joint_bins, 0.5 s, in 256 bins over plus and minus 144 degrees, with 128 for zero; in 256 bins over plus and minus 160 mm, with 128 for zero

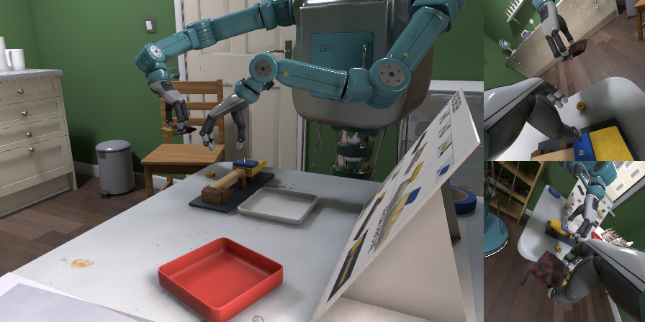R joints 72 58 -78 78 115 -62 -74, 504 -313 852, 0 0 -100, 17 98 0, 51, tips 15 12 124, 21 78 125, 4 78 125. L joints 53 -2 -55 75 38 -67 -2, 507 -106 837, -1 0 -100, -53 85 0, 56, tips 15 -11 125, 21 -83 126, 4 -82 125. Torso joints 291. Base. Camera 1188 586 1098, -70 -65 -30, -68 73 -2

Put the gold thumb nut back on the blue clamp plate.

128 128 128 128 128 128 128 95 127 128 128 128 128 128 128 128 128 132 123 119 118 124 135 144 117 128 124 128 128 133 128 128 131 128 128 128 128 128
